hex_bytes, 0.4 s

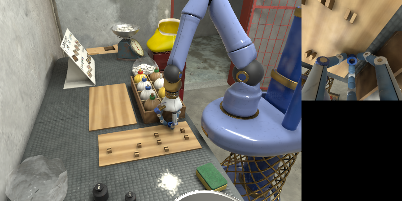R 84 609 768, 0 100 0, -24 0 97, 28, tips 0 -22 146, 21 12 146, -17 10 146. Base. Camera 632, -1 53 85, 100 1 0

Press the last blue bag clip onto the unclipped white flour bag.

800800800800800800F0980082F8007D97E87FF8227EB801800800800
